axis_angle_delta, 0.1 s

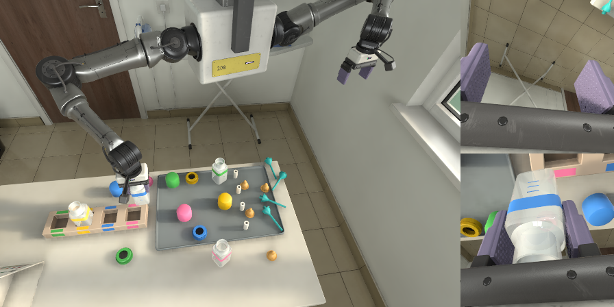R 353 -483 152, 0 1 -100, -20 -98 -1, 51. L 355 346 429, 0 0 -100, 0 -100 0, 94. Base. Camera 931 -425 940, -58 30 -76, 40 92 5

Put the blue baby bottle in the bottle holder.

right position: -0.4 -6.8 -0.3; rotation: -0.21 -0.18 -0.96 2.1; gripper: 4.1
left position: 0.0 0.0 0.0; rotation: 0.95 0.30 -0.02 0.1
base: 0.0 0.0 0.0
